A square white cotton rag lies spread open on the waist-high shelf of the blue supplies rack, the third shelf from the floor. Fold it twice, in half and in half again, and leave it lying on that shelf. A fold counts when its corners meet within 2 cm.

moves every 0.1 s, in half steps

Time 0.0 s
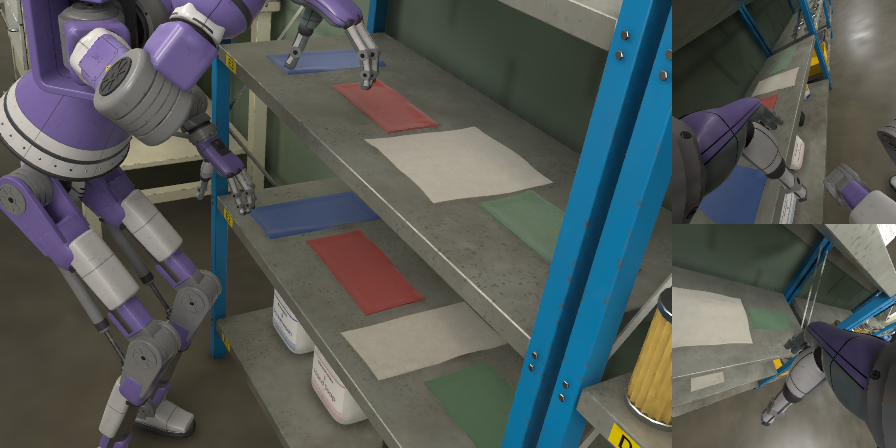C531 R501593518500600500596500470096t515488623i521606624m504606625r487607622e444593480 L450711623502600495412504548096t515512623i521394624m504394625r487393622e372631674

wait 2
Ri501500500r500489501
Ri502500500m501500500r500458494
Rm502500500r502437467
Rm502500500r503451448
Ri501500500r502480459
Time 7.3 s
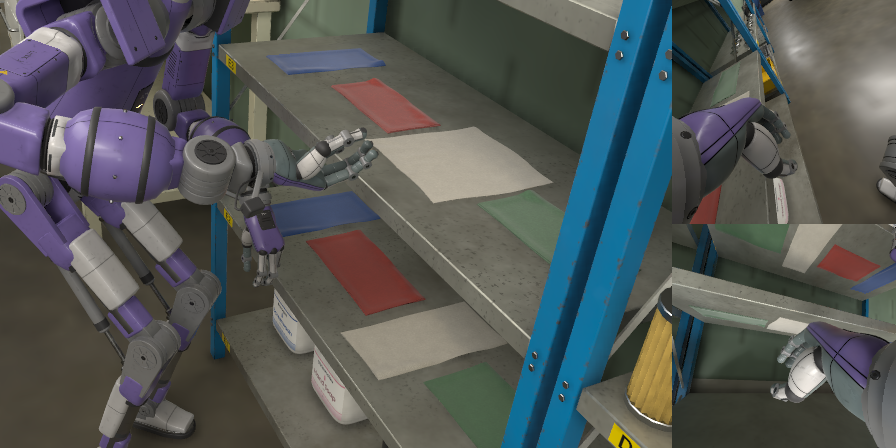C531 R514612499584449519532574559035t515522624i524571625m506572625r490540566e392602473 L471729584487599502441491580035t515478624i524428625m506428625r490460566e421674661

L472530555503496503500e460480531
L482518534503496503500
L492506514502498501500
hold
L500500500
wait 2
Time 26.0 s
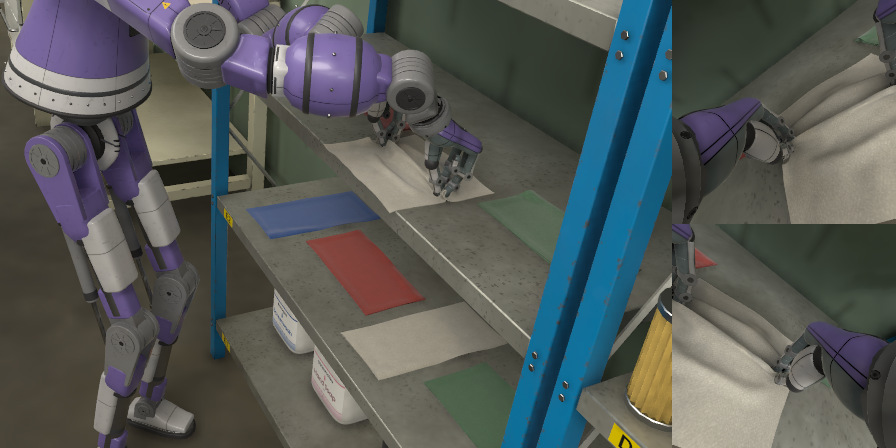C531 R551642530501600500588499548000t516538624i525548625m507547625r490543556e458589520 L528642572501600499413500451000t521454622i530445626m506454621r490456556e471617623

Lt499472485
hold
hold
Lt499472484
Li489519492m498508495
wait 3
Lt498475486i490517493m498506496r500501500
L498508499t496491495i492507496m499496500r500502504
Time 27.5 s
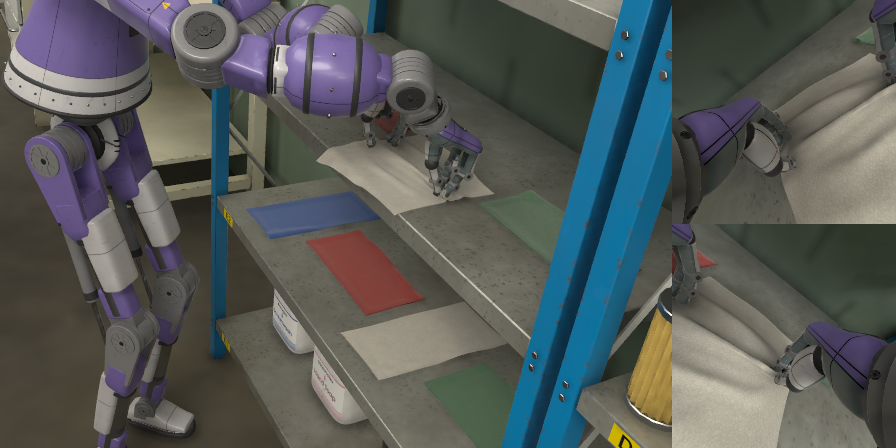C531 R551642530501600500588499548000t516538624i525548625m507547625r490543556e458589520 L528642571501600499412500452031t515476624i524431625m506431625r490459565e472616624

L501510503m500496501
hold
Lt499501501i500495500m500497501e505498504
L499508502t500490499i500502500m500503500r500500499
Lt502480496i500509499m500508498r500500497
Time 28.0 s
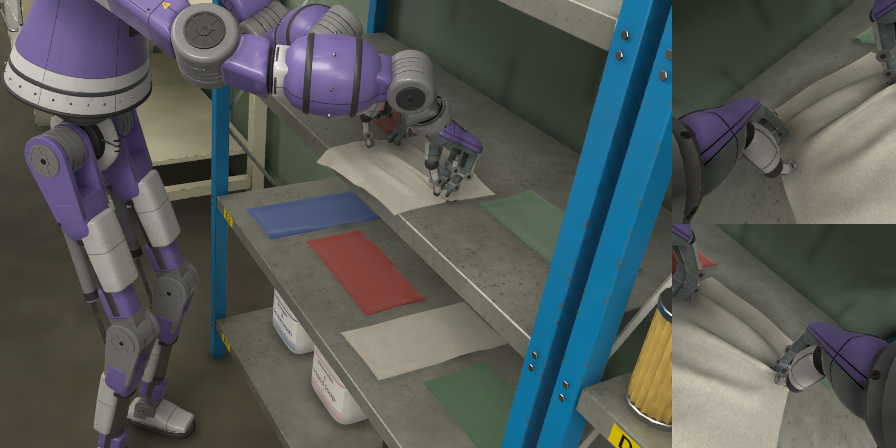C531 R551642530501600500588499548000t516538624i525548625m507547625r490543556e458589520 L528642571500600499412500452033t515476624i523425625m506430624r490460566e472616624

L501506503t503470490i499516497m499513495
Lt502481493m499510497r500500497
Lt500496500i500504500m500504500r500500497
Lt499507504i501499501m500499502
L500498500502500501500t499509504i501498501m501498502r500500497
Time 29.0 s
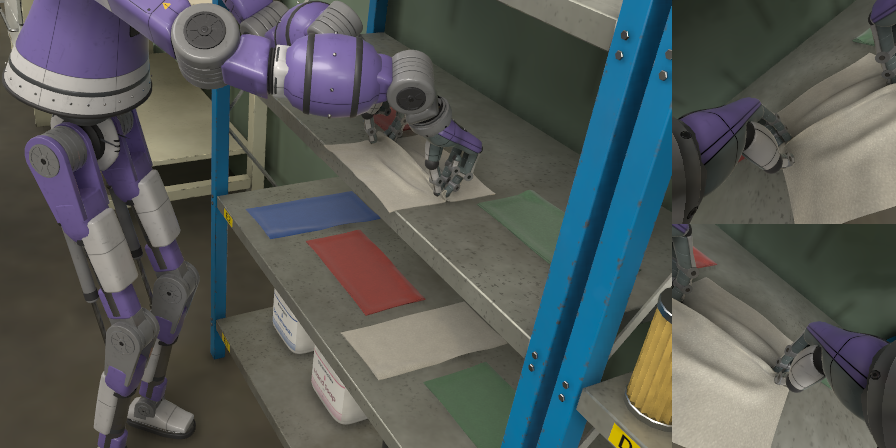C531 R551642530500600500588500548000t516538624i525548625m507547625r490543556e458589519 L527640571500600500412500452022t515471624i524434625m506434625r490460564e473615624

Li500496500r500500502
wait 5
L501502498
hold
L503502499
hold
Lt500498500i500502500m500501500
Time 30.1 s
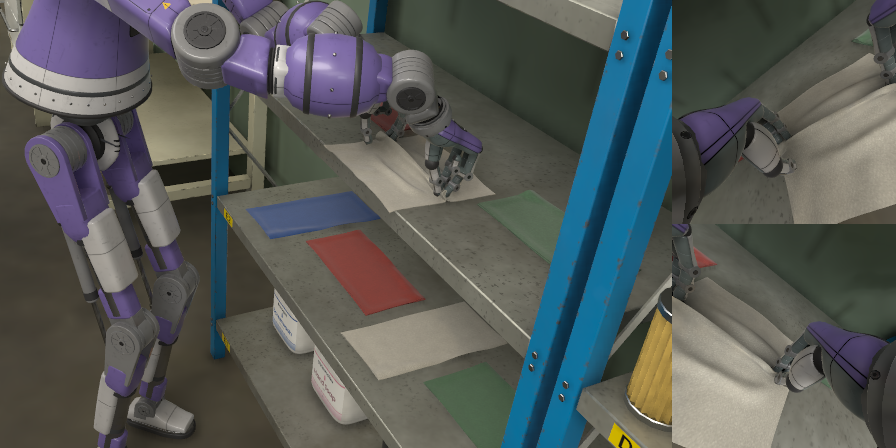C531 R551642530500600500588500548000t516538624i525548625m507547625r490543556e458589519 L527640571500600500412500452032t515477624i524430625m506429625r490460566e473615623

L506502502t500497500i500501500
L513502505t501487498i499506499m500505499r500500498
L511504504t500498500i500502500m500503500r500501500
L506510502t501491498i500505499m500504499r500500499
L502512501t500504501i501499501m500500501r500500501
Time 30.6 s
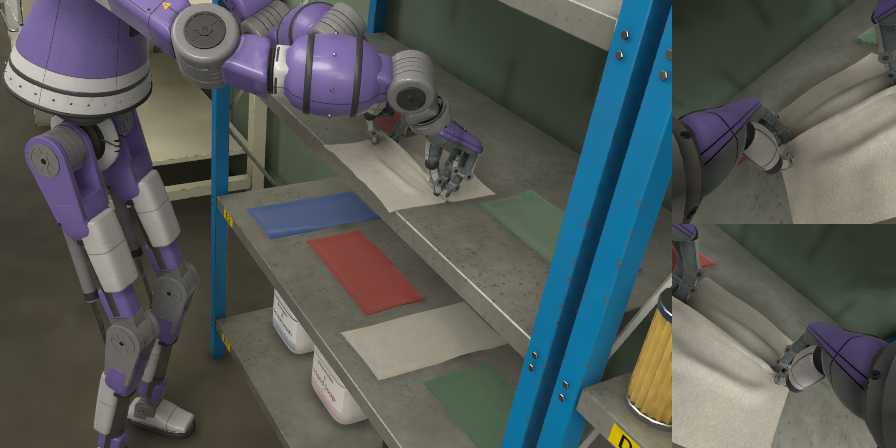C531 R551642530500600500588500548000t516538624i525548625m507547625r490543556e458589519 L528642572500600500412500452018t516468623i524435625m506434624r490460565e473615624

L502512501
L500510500
L500512500t500499500i500502500m500502500
Lt500496500i500505500m500504500
Li500505500m500504500
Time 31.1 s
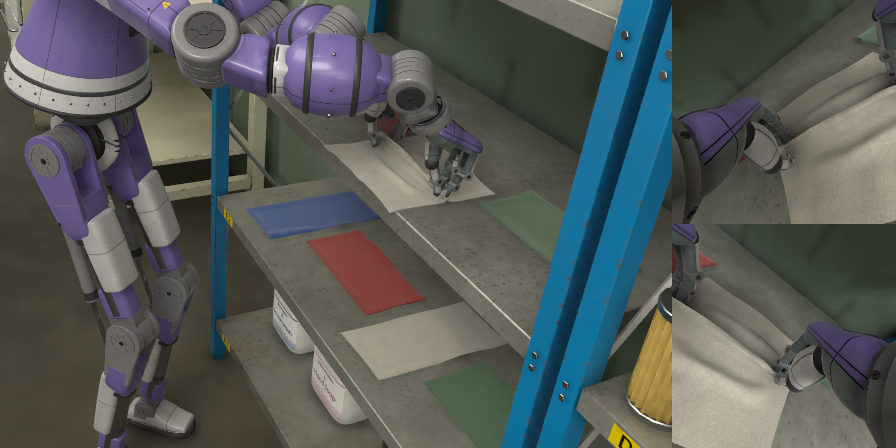C531 R551642530501600500588499548000t516538624i525548625m507547625r490543556e458589520 L529642572501600500412500452017t515469624i524438625m506436625r490460566e473615624

Lt500496500i500505500m500504500
Lt500497500i500505500m500504500
L500510500t500497500i500505500m500504500
Lt500497500i500505500m500504500
L500508500t500497500i500504500m500504500
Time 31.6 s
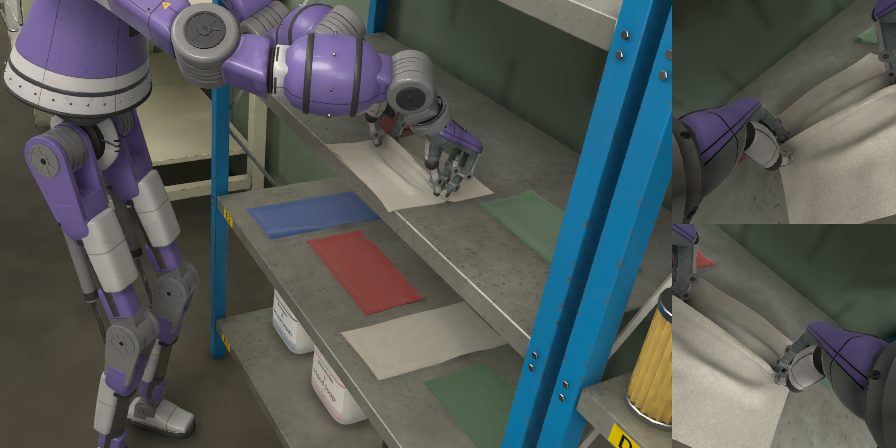C531 R551642530501600500588499548000t516538624i525548625m507547625r490543556e458589520 L529642572500600500412500452005t515465624i524446625m506443625r490460566e473615624

Lt500497500i500504500m500504500
Lt500497500i500504500m500504500
Lt500496501i500504500m500504501
Lt500496500i500504499m500504500
L500510500t500495500m500505500
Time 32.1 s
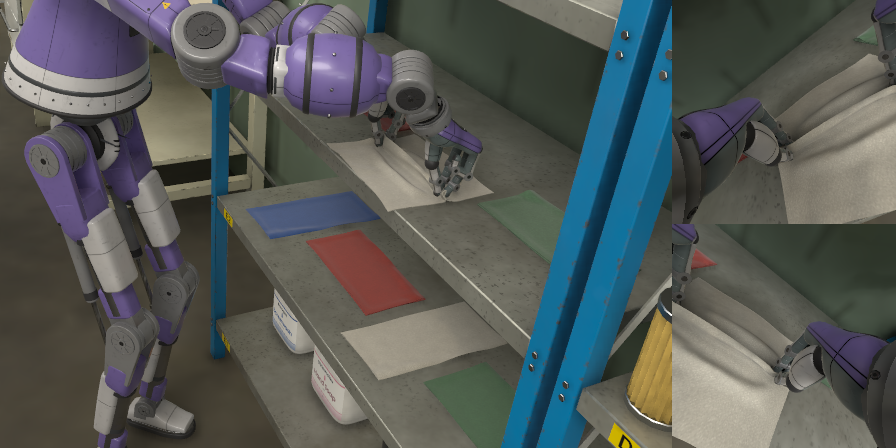C531 R551642530501600500588499548000t516538624i525548625m507547625r490543556e458589520 L529642572500600500412500452000t515462625i525451625m506449626r490460566e473615624

Lt500499499m500505500
Lt501491497i498503499m500503498
L499510502t502477491i496510496m499508494r500500498
Lt504465484i495515493m499514491r500500497
Lt505463481i494518491m499516490r500500497
Lr500500497
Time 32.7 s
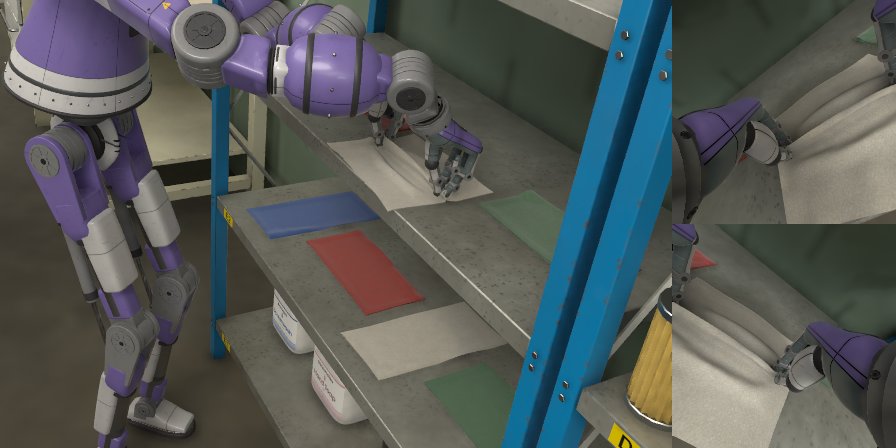C531 R551642530501600500588499548000t516538624i525548625m507547625r490543556e458589520 L529642572500600500412500452000t514460625i523450626m505450625r490460563e473615624

Lr500500497
Lr500500497
Lr500499497
Lr500499497
R498508499 L502506501
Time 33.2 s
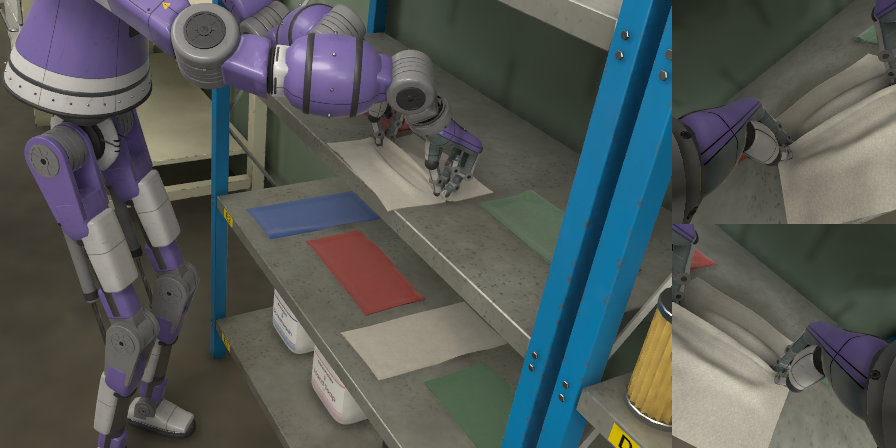C531 R551642530501600500588499548000t516538624i525548625m507547625r490543556e458589520 L529642572500600500412500452000t514460624i524451625m505450625r490459558e473615624

R500490500501500496500 L504488501503498497500r500499498
R506466502506500491500 L507466505506498491500
R519440507511502483500 L520438510510500480500r500499499
R531426519514502475500 L535426520515504474500r500499499
R545424527516504472500 L549424528517504472500
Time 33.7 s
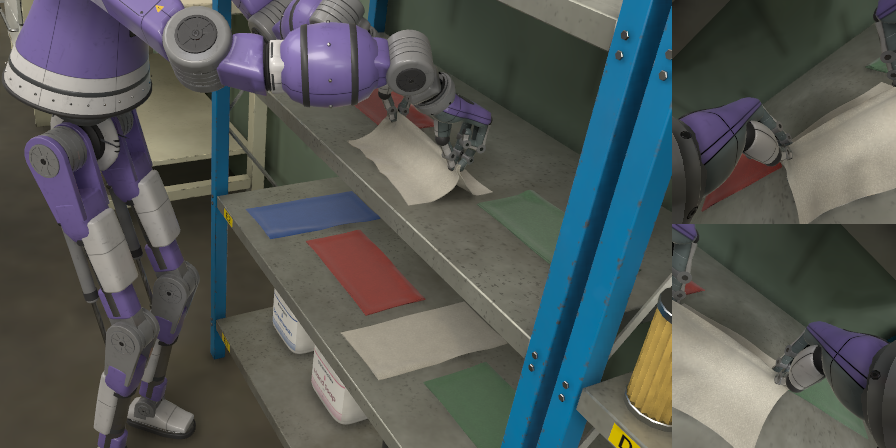C531 R556629533515599508587483546000t516538624i525548625m507547625r490543556e456589516 L535629575515599508413517454000t514460624i524451625m505450625r490457556e477612624

R554428528516504472500 L558428532516504472500
R557436529516504472500 L563434531515504474500
R555444528515504474500 L561444531514504475500e533470526
R547460523511504478500 L552460525513504479500
R538472517509504484500 L543472521509504484500
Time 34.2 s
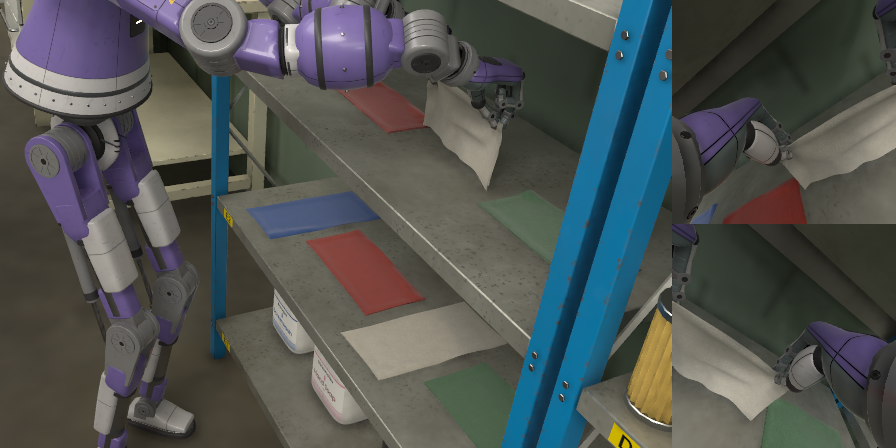C531 R571614540537591518582459540000t515538624i525548625m507547625r490543556e461586522 L551613583537591519418541460000t514460624i524451625m505450625r490457556e485604630

R512496503504502489500 L513496505504502489500
R483516489503500493500 L482516491503500493500
R458536477501500496500 L458534477
R446540472502500494500 L447540470501500496500
R437548469504500495500 L439548469503500493500
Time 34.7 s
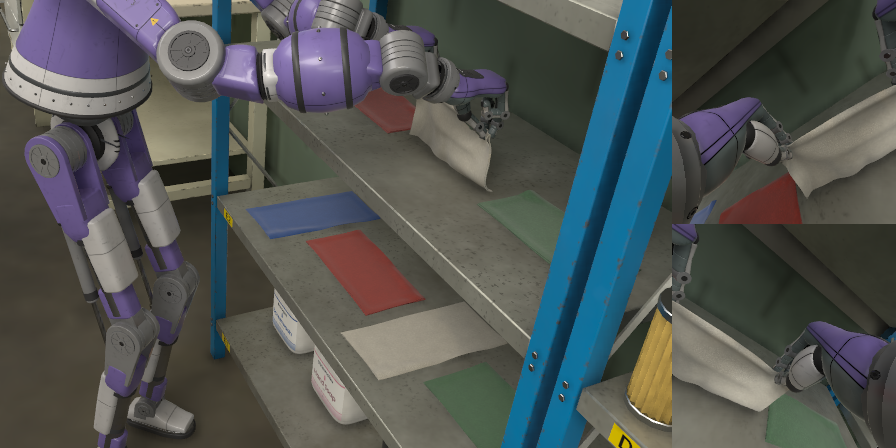C531 R564619536542588519580453538000t515538624i525548625m507547625r490543556e454594517 L544619579542588520420547461000t514460624i524451625m505450625r490457556e482608629

R430554466505500493500 L430552466506500491500
R424556463506500491500e417556454 L424556463506500491500
R424560463506500491500 L425558462505500493500
R434556465505498493500 L434556465504500495500e466522478
R443552471504498495500 L443552471501500496500e468520479
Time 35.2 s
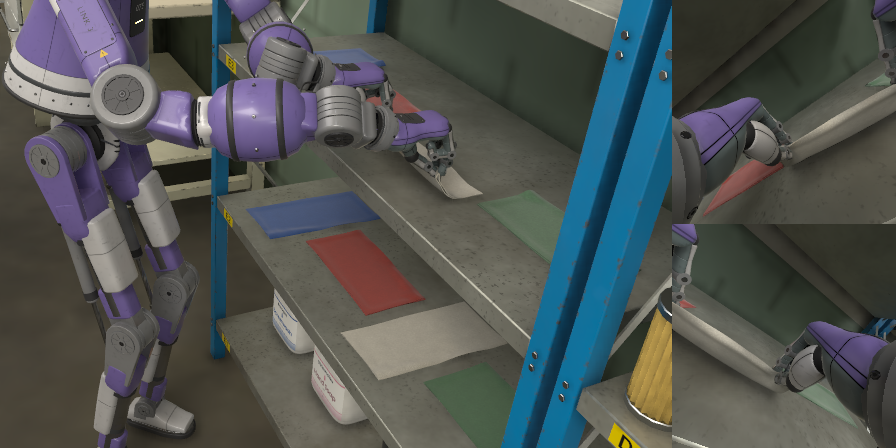C531 R545633527548584523576446537000t515538624i525548625m507547625r490543556e433608507 L525633570548584524424554464000t514460624i524451625m505450625r490457556e472616624

R455540478 L457540479e471518482
R469528486t504535483 L467528485i494517492e474516485
R484514491t503527488i495491496m498491493r500499502 L484514491t504473488i496511495m500510494r500501502
R494508498t501508496i498504499m499505498r500498506 L494506498t502493496i499495500m501497498r500502506
Rt500492500i500514501m500516501 Lt501509499i500487500m501487500r500503507
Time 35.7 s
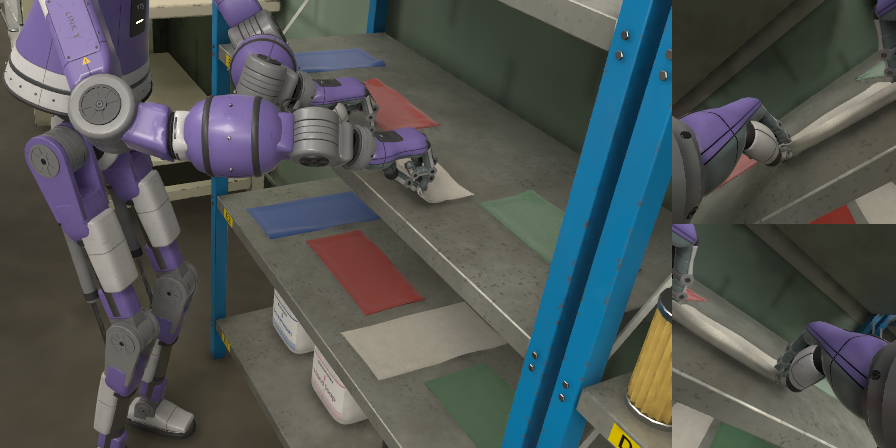C531 R540638524549584523576446536000t516540623i523553625m507551624r490542560e426612505 L520638567549584524424554463000t515459623i524447626m506446624r490459560e467619621

Rt499488501i500515501m500517501r500499506 Lt500513500i500485500m501486501r500502507
Rt499487502i500514500m500513501r500499505 Lt500514501i500487499m500488501r500500505
Rt500494501i500505500m499505500 Lt500506501i500495500m500496501
Rt500499500
R500500500i500499500m500499500 Lm500501500
R498498499 L498498499i500501500
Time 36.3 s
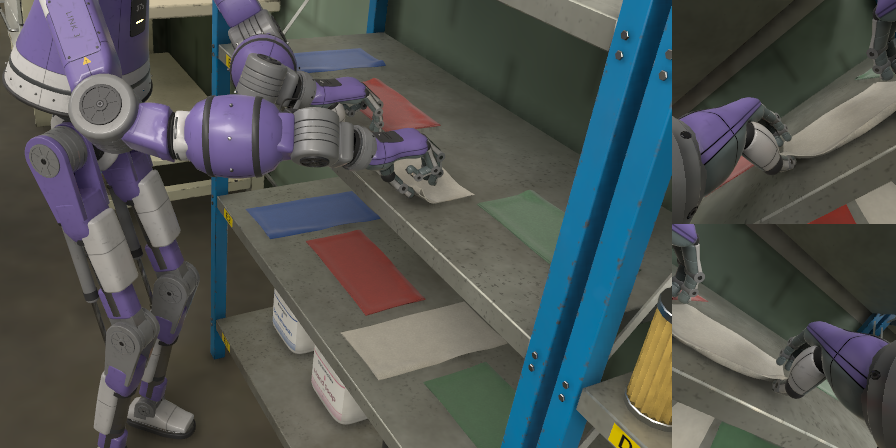C531 R540638525549584524576446536023t515528625i524566626m506566626r490540566e426612506 L520638568548584524424554463023t515472624i524434625m506434626r490460566e467619621

R495494496 L494494498e493504495
R491488494 L491488494e486506492
R489480496 L490482494e481508488
R491458496 L491458494e481506484
R494442498 L494440498e482506480
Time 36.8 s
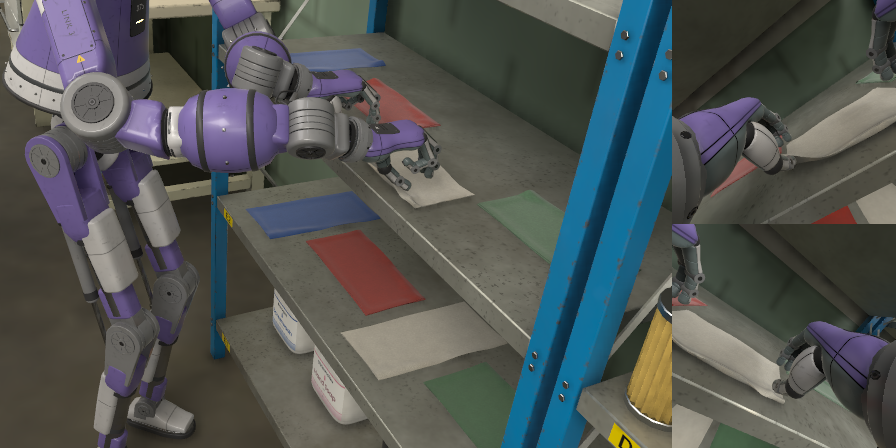C531 R538633524549584524576446536022t515528624i524566626m506565626r490540566e424610503 L518633567548584524424554463023t515472624i524435625m506435625r490460566e464620619

R499452497 L498452499e487502484
R500480500
hold
hold
R503500488499500504500 L512502492501524509500t500502500i500498500m500498500e528494528
